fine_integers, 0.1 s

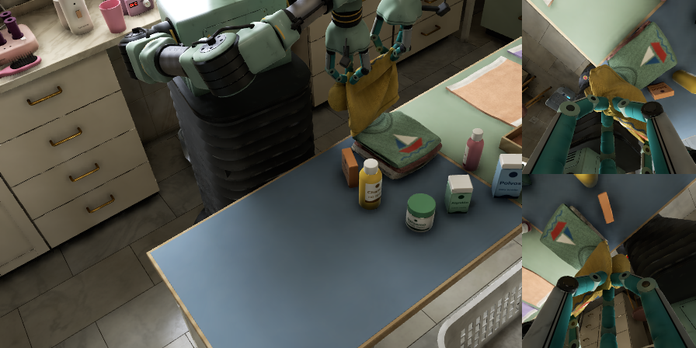R 333 162 1045, -9 7 -99, -91 -42 5, 6, tips 0 -12 146, 6 5 144, -11 5 145. L 307 294 1044, -7 -10 -99, 99 -9 -6, 6, tips 0 13 145, 10 -3 143, -7 -7 144. Base. Camera 1143 -354 1704, -68 23 -70, 43 89 -12
33269,16224,104512,-26317,16844,1845,556,0,-1151,14571,635,523,14412,-1140,538,14513,30711,29440,104372,22974,21014,-1821,585,0,1264,14513,953,-263,14301,-726,-723,14353,0,0,0

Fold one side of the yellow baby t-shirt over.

33260,16083,104490,-26318,16844,1844,0,0,-455,14187,97,53,14056,-218,150,14079,30776,29246,104403,22974,21012,-1817,0,0,-321,13633,-910,453,13192,813,488,13144,0,0,0
